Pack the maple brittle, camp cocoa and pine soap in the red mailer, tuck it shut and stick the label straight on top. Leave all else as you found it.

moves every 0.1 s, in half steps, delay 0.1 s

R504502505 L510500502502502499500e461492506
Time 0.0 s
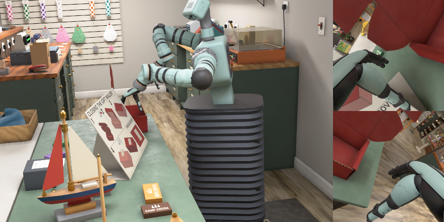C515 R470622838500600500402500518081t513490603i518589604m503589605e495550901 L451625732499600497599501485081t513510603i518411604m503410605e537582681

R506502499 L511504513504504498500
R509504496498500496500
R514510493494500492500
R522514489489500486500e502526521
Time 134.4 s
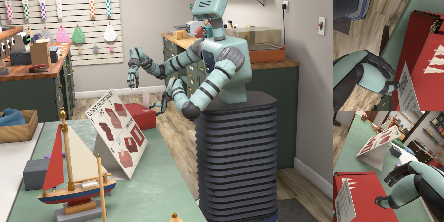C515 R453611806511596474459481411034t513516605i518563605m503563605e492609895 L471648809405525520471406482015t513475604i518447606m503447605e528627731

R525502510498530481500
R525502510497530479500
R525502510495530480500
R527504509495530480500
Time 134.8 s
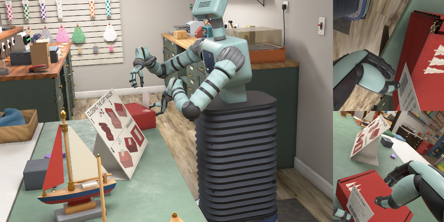C515 R458612808518593468437486424034t513516605i518563605m503563605e495609901 L471648809405525520471406482015t513475604i518447606m503447605e528627731

R528502511497530479500
R526502512498530481500
R525508510497526484500e503512496
R520516510497520486500e505520493
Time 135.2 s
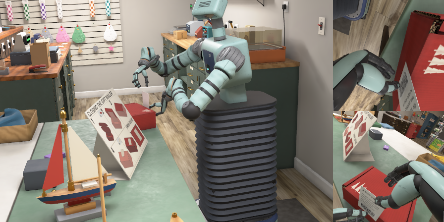C515 R463612811523589461419495441034t513516605i518563605m503563605e497608906 L471648809405525520471406482015t513475604i518447606m503447605e528627731

R514516506500512491500
hold
hold
R504500498500500500500
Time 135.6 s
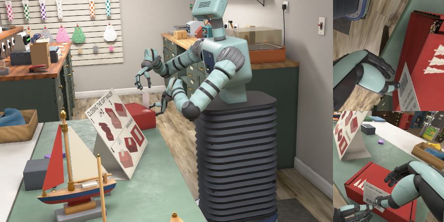C515 R466615812525587457414500449034t513516605i518563605m503563605e499610907 L471648809405525520471406482015t513475604i518447606m503447605e528627731

Lt499501500i500499500m500499500
L526496490502498499500t499506500i500494500m500494500
L554488474503496496500
R505498497 L554482469510488493500t500505500m500495500
L534482474517478489500
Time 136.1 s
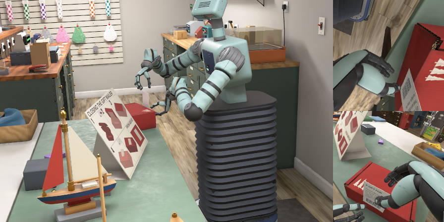C515 R466615812526587457414501450034t513516605i518563605m503563605e499610907 L477646805405526519470407479025t512479605i518442606m503442605e530628728

L518484478521474488500
L513484480522474485500
L512482479522474485500
L514482478521474488500e511504495
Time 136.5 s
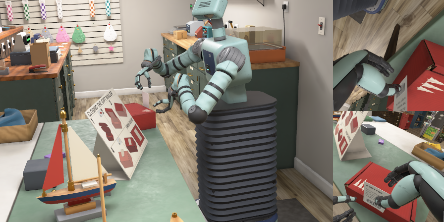C515 R466615812526587457414501449034t513516605i518563605m503563605e499610907 L481642799406534505467415458027t513481605i518441606m503440605e534631726

L514484478521472488500
L515484480521472488500
L514482478521474488500
L514482478521474488500
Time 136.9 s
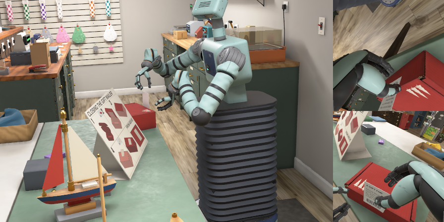C515 R466615812525587457414500449034t513516605i518563605m503563605e499610907 L483638794410543493471427438027t513481605i518441606m503440605e538634726

L512482479523474487500
L509484478523474487500
L501486479520474486500
L490488480520474486500
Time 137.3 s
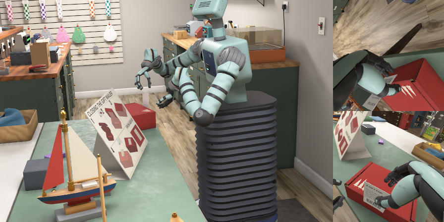C515 R466615812525587457414501449034t513516605i518563605m503563605e499610907 L484635788418555483479444420028t513481605i518441606m503440605e541634724

L482490482521474488500e495498503
L477492485521474488500
L477492485521474488500
L479490484521472488500
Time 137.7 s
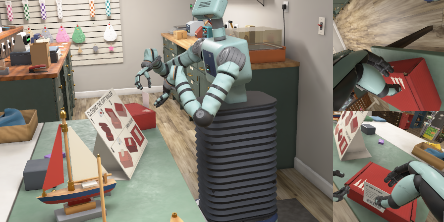C515 R466615812525587457414501449034t513516605i518563605m503563605e499610907 L480633784427565478490458410028t513481605i518441606m503440605e541635724

L479492484521472488500
L479494484521474488500
L477494485521474488500
L474494488523474487500e486498518
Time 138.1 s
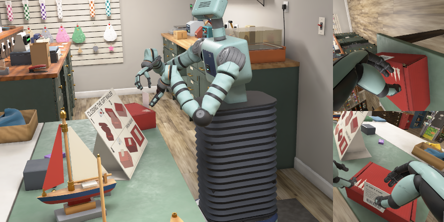C515 R466615812525587457414501449034t513516605i518563605m503563605e499610907 L474632780441577476508475403028t513481605i518441606m503440605e539634724

L474496497523474487500
L474500506522474489500
L474504510522474489500
L471506510521474488500
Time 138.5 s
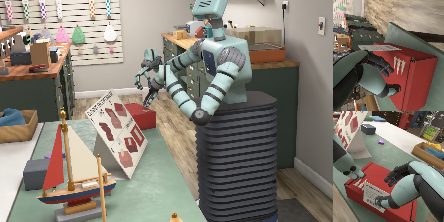C515 R466615812525587457414501449034t513516605i518563605m503563605e499610907 L467632780453586479526491404028t513481605i518441606m503440605e538635729

L471504510521474488500
L474504510521474488500
R503512492500502500500 L477512511520476490500
R499528480500506500500 L479524508516482492500
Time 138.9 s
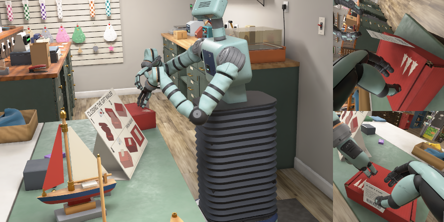C515 R466616811525587457413501450034t513516605i518563605m503563605e499611907 L461634783465593485544502410028t513481605i518441606m503440605e536635734

R502534477 L487530504509490496500e496504524
R507532479 L497530499
R509522487 L504520500
hold
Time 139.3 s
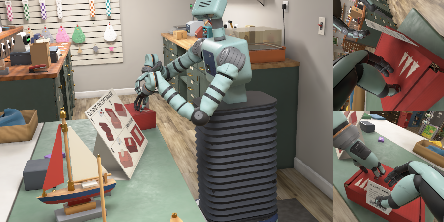C515 R466622807525587457412501452034t513516605i518563605m503563605e500615904 L458639783468594488548505412027t512481604i518441606m503440605e538637737

L504512498i500499499
hold
Li501500500
Lt503501501i501500500
R501500497
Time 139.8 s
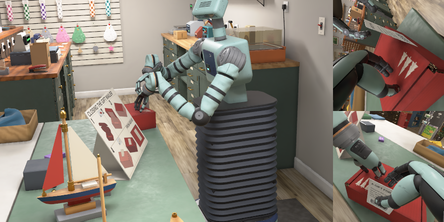C515 R466622807524587457412501452034t513516605i518563605m503563605e500616903 L459639783468594487548505412027t511480604i518440605m503440605e538637737

Lt504502501
R501500497
hold
R502500499 Lt505502501i501500501
hold
R502500499t500504500i500496500m500496500
Rt500505500i500495500m500495500 Lt505503500
Rt500506500i500495500m500495500 Lt506503500
Rt500505500i500495500m500495500
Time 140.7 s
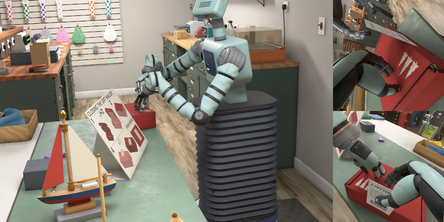C515 R466622807524587457412501452029t513519605i518560605m503560605e500616903 L459639783467594488548505412027t511480605i518441605m503440605e538637737

Rt500505500i500495500m500495500
Rt500505500i500495500m500495500
Rt500505500i500495500m500495500 Lt506502501
Rt500505500i500495500m500495500 Li500499500
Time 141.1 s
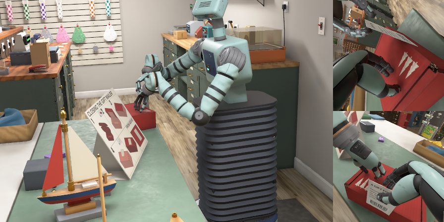C515 R466622807524587457412501452017t513525605i517554605m503554605e500616903 L459639783467594488547506412028t512481604i518441605m503440605e538637737

Rt500505500i500495500m500495500 Lt507502501
Rt500505500i500495500m500495500
Rt500506500i500494500m500495500
Rt500506500i500494500m500495500
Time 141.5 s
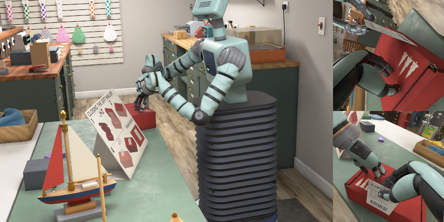C515 R466622807524587457412500452005t513531605i517548606m503548605e500616903 L459639783467594488548505412027t512480604i518441605m503440605e538637737

Rt500503499i500497499m500499499
Rt500507498i500495498m500498499
Rt501512495i500493496m500497498 Lt508503501
Rt501513495i499493497m500495498
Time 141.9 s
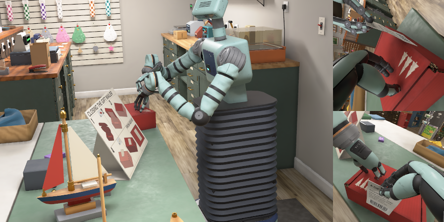C515 R466622807524587457412500452000t513534605i518544605m503545605e500616903 L459639783467594488548505412027t512480604i518441605m503440605e538637737

Ri499492497
R504502500498500501500m501495498 Li499499501
R516504506495500507500 Lt509504500
R526508512493500512500
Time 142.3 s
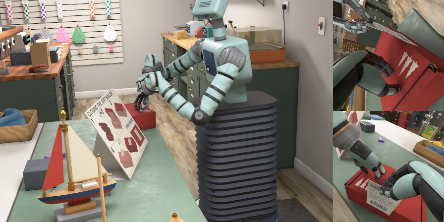C515 R466622807524587456412500452000t513535604i518544605m503544605e501616903 L459639783467594487548505412027t512480605i518440605m503440605e538637737

R528510516495500513500 Li500499500
R527512514496500511500
R526512512495500509500
R525512510496500506500
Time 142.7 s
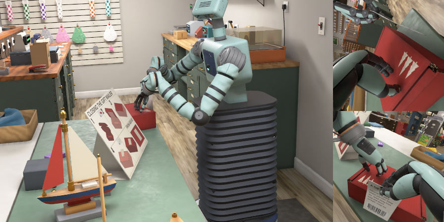C515 R471624810516586452413490452000t513535604i518544605m504544605e508621908 L459639783467594488547505412028t512481604i517441606m503440605e538637737

R522512509496500506500
R521510507498500505500
R521506507499500503500 Li501498500
R519500506 Lt509503501
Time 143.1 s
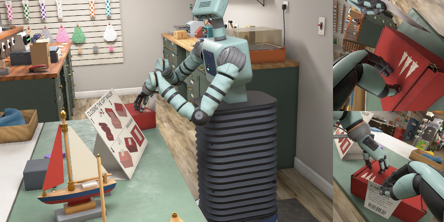C515 R476626813511586449413484453000t513535604i518544605m504544605e516625912 L459639783467594488547505412028t513481604i517441605m503440605e538637737

R515494504
R512494503500500500500e490502489
Li500499500
Lt508504501
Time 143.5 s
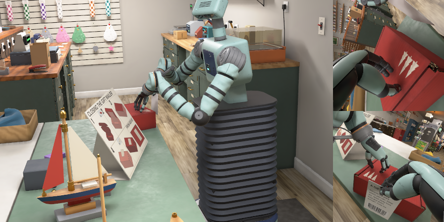C515 R478625814511585449413483453000t513535604i518544605m504544605e517625913 L459639783468594487548505412028t513481604i518440605m503440605e538637737

hold
hold
L504512500502500499500
hold
L504512498i500500501
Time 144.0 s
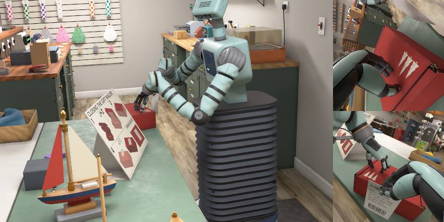C515 R478625814511585449414483453000t513535604i518544605m504544605e517625912 L459639783468594487548505412028t513481604i518440606m503440605e537637737

hold
R504502498 Lt509504501
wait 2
R498472496506500490500 L505496497i500500499
R494444492513500476500 L508480494
